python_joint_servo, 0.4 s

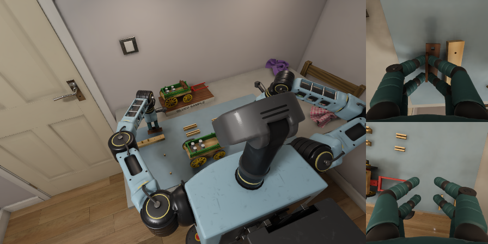R joints 147 90 -129 134 -89 86 -55, 401 -307 985, 34 6 -94, 17 -98 0, 24, tips 19 -20 131, 19 20 131, -19 20 131, -19 -20 131. L joints 88 21 -94 51 -89 85 -156, 616 184 857, 0 0 -100, -100 9 0, 0, tips 19 7 130, 19 -7 130, -19 -8 130, -19 6 130. Torso joints 626. Base. Camera -100 189 1629, 66 -16 -74, -33 -94 -8
right.servo_j([2.560, 1.574, -2.255, 2.344, -1.560, 1.501, -0.966])
right.gripper.move(0.024)
right.move_thumb(0.019, -0.020, 0.131)
right.move_index(0.019, 0.020, 0.131)
right.move_middle(-0.019, 0.020, 0.131)
right.move_ring(-0.019, -0.020, 0.131)
left.servo_j([1.535, 0.370, -1.634, 0.886, -1.553, 1.486, -2.720])
left.gripper.move(0.000)
left.move_thumb(0.019, 0.007, 0.130)
left.move_index(0.019, -0.007, 0.130)
left.move_middle(-0.019, -0.008, 0.130)
left.move_ring(-0.019, 0.006, 0.130)
torso.move(0.626)
base.move(0.000, 0.000, 0.000)

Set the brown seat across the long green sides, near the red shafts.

right.servo_j([2.560, 1.575, -2.255, 2.345, -1.560, 1.502, -0.966])
right.move_thumb(0.019, -0.021, 0.131)
right.move_ring(-0.019, -0.019, 0.131)
left.servo_j([1.594, 0.399, -1.617, 0.968, -1.536, 1.549, -2.597])
left.move_thumb(0.019, -0.023, 0.109)
left.move_index(0.019, 0.035, 0.092)
left.move_middle(-0.019, 0.033, 0.093)
left.move_ring(-0.019, -0.035, 0.091)
